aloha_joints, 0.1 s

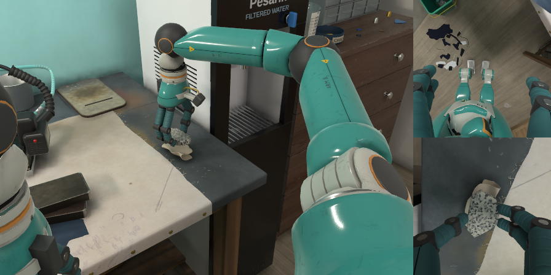R joints -25 97 50 79 -82 88 105, 371 -653 54, 0 -2 -100, 45 89 -1, 40, tips 0 -28 145, 12 29 146, -12 29 146. L joints 141 41 -69 104 -63 97 8, 370 -35 220, 0 0 -100, 0 -100 0, 126, tips 0 75 145, 12 -74 147, -12 -74 147. Torso joints 355. Camera 188 153 580, 11 -83 -55, -99 -14 0
[2.456, 0.714, -1.206, 1.810, -1.093, 1.695, 0.132, 1.00, 0.000, 0.075, 0.145, 0.012, -0.074, 0.147, -0.012, -0.074, 0.147, -0.440, 1.686, 0.873, 1.381, -1.423, 1.538, 1.834, 0.32, 0.000, -0.028, 0.145, 0.012, 0.029, 0.146, -0.012, 0.029, 0.146, 0.355]

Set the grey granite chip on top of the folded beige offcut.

[2.456, 0.714, -1.206, 1.810, -1.093, 1.695, 0.132, 1.00, 0.000, 0.075, 0.145, 0.012, -0.074, 0.147, -0.012, -0.074, 0.147, -0.442, 1.689, 0.865, 1.383, -1.423, 1.531, 1.832, 0.20, 0.000, -0.019, 0.143, 0.012, 0.022, 0.145, -0.012, 0.022, 0.145, 0.355]
